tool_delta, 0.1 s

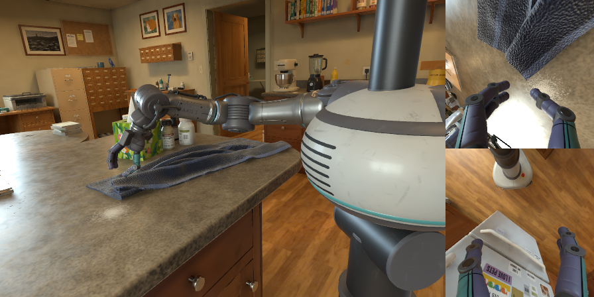R 498 99 451, 0 100 0, -13 0 99, 83, tips 0 -50 96, 8 49 97, -8 49 97. L -243 206 571, -52 85 -4, 80 48 -36, 24, tips 0 18 96, 8 -17 96, -8 -17 97. Camera 1197, -1 28 96, 100 5 0

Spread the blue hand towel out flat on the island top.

R500500500 L499503505504501532499t500500500i500501500m500501500
